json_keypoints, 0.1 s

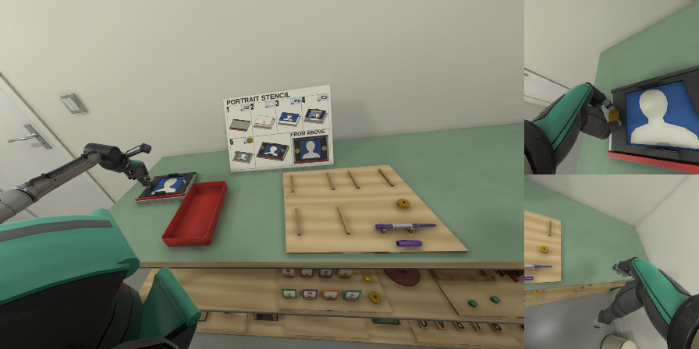R 532 -199 242, 0 0 -100, 100 0 0, 96, tips 15 -12 123, 21 106 124, 4 106 125, -13 107 122, -28 104 102. L 249 810 38, 0 0 -100, -45 -89 0, 9, tips 16 -30 124, 15 -62 126, 7 -44 65, -10 -41 58, -21 -40 52. Base. Head 41 26. Camera 166 60 411, 56 59 -58, 64 -76 -14
{"right": {"points": [532.2, -198.8, 361.7, 474.0, -198.8, 241.8, 590.0, -198.8, 241.6], "thumb": [15.0, -12.0, 123.1], "index": [21.1, 105.7, 124.2], "middle": [4.0, 106.2, 125.3], "ring": [-12.5, 106.7, 121.6], "little": [-28.2, 104.4, 102.2]}, "left": {"points": [249.7, 809.9, 158.4, 242.8, 797.7, 38.4, 255.7, 823.1, 38.5], "thumb": [16.1, -29.6, 124.4], "index": [15.4, -62.4, 125.7], "middle": [6.8, -43.8, 65.4], "ring": [-9.5, -40.7, 57.6], "little": [-21.1, -40.3, 52.5]}, "base": [0.0, 0.0, 0.000], "head": [0.715, 0.460]}

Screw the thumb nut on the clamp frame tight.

{"right": {"points": [532.3, -198.9, 361.6, 474.0, -198.8, 241.7, 590.0, -198.8, 241.5], "thumb": [14.9, -11.9, 123.1]}, "left": {"points": [249.3, 810.7, 158.0, 243.9, 802.1, 38.1, 255.1, 818.7, 38.0], "thumb": [19.2, -63.9, 109.1], "index": [22.2, -27.1, 108.2], "middle": [6.7, -43.8, 63.5], "ring": [-9.6, -41.1, 56.9], "little": [-21.1, -41.1, 51.2]}, "base": [0.0, -0.1, 0.000], "head": [0.713, 0.460]}
